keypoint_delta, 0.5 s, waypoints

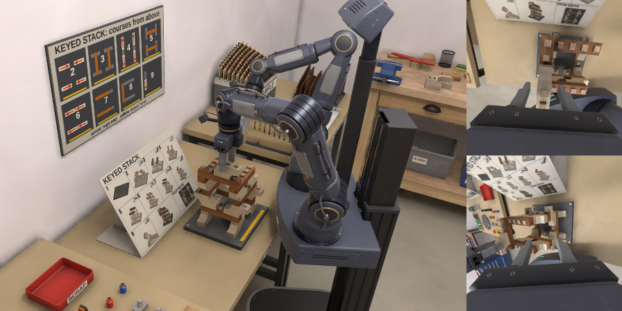R 81 792 1530, -25 82 -51, 36 57 74, 50. L 29 797 1274, 1 100 0, 43 -1 90, 56. Base. Camera 1105, 3 52 86, 100 -6 0

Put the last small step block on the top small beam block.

R500499499501502502501501502 L477453446513488529513509530 B500500500
